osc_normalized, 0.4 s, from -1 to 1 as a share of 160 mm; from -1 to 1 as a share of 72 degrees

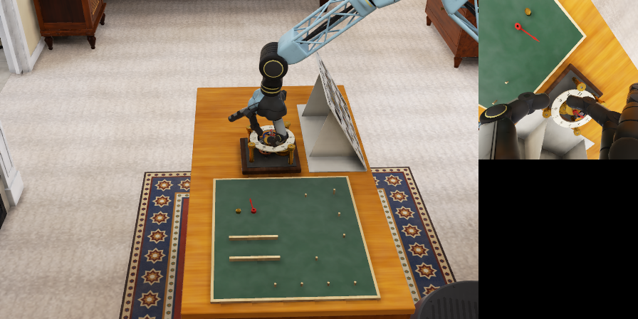R 840 -64 163, 8 -5 -99, 79 -60 10, 27, tips 0 -26 158, 30 125 157, 0 24 160, -30 124 157. Camera 600 1388 1205, 17 -78 -61, -98 -21 -1

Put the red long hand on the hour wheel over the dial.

[0.005, 0.434, -0.092, 0.005, 0.009, -0.143, 0.64, 0.000, 0.000, 0.000, 0.000, 0.000, 0.000, 0.000, 0.000, 0.000, 0.000, 0.000, 0.000]
